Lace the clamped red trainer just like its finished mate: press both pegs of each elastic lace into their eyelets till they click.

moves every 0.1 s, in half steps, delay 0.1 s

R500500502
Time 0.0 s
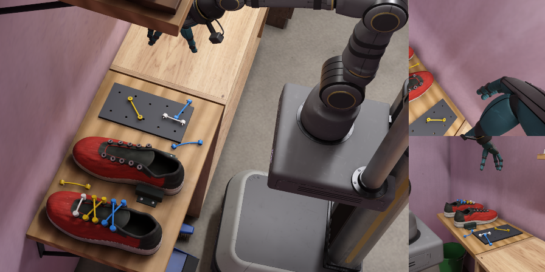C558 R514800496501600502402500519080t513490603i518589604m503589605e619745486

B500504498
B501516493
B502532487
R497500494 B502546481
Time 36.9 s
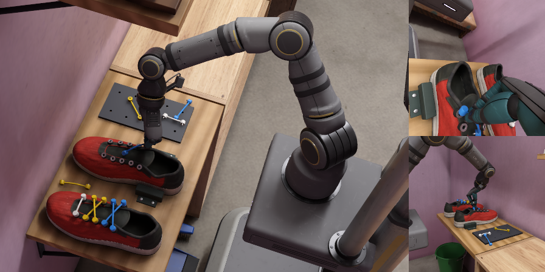C558 R506853464478597509519514403000t513534606i514546606m505537554e576769483

hold
hold
R498502504
R497504508
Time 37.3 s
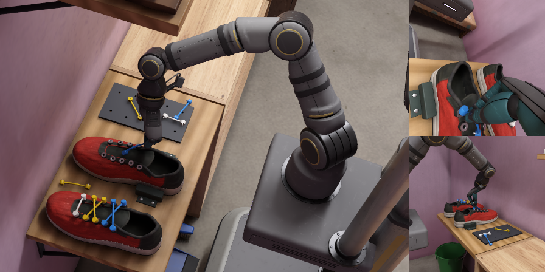C558 R506853464478597509518514403000t513534606i514546606m505537554e576769483

hold
hold
hold
Rt500510497i502490497
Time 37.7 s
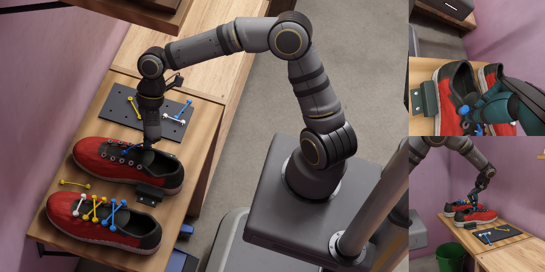C558 R506854465478597509518514403000t513534606i514546606m505537554e576769483

Ri502491497m500500501
Rm500500502
R498500500t500508498i501492498
R500500496t499502499i499499499m500500504
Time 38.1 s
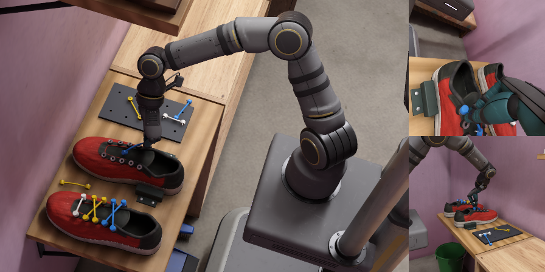C558 R506854465478597509518514403000t514534606i514545606m505537555e576769483

R500498496t499495499i498506500m500500505
R500496496t499492498i498510500m500500505
R500488498500504500500t500492498i499512500m500500504
R500480500500512498500i500507498
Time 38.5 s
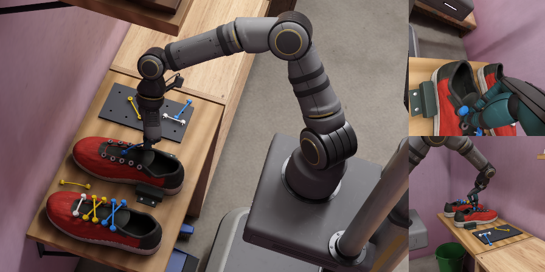C558 R506854464478597510518514403000t513530605i513548607m505537560e576769483

R500476502502534496500t500497500i500502499
R497480506503560492500i500499499
R495488508503584488500i500499500
R495494510503598486500t500501500i500499500
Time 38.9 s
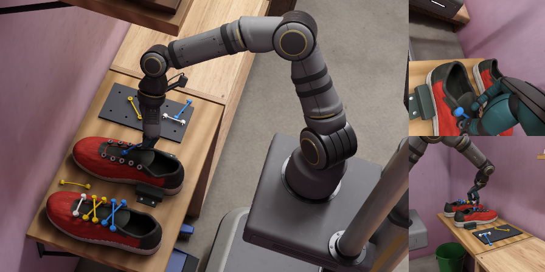C558 R506850464481597514503515401008t513525604i513554605m505537563e578766481

R495496510501604486500
R497496512499606488500
R497498512497606488500
R497498514495606487500
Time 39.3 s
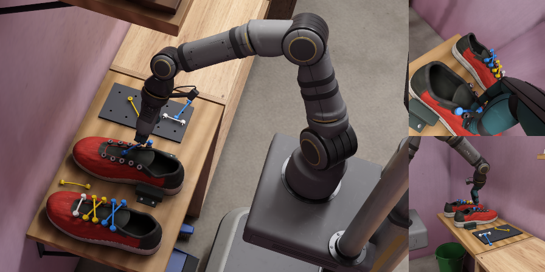C558 R505849465500598521449518416007t513525604i513553605m505537563e581760473

R495498514493598489500
R497498514493586491500
R497498510494564495500
hold
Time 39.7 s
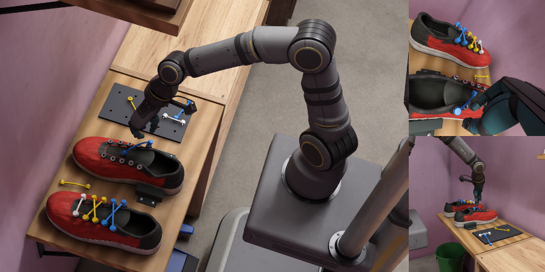C558 R504849466515598514415520452007t513525604i513553605m505537563e583757466

hold
hold
hold
R518500496500500502500
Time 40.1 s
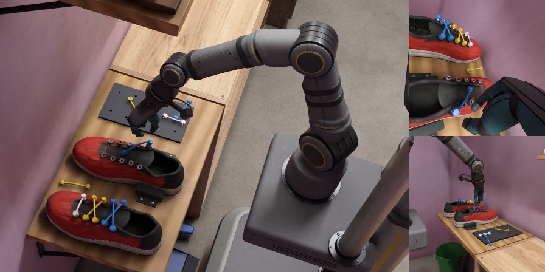C558 R503849467519598508407521471007t513525604i513553605m505537563e583756464

R537500493497500506500
R543506490
R533512491497500506500
R514514495499502506500
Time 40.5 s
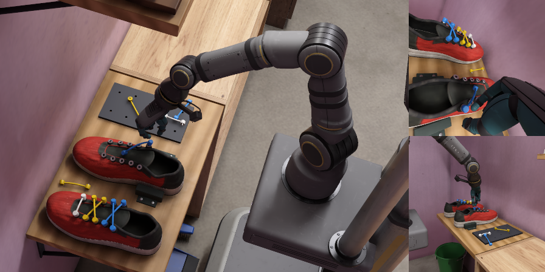C558 R508849466516598507406518471007t513525604i513553605m505537563e587754462

R502514498497500508500
R496510502497500512500
R491508505495500514500
R493508505495500512500
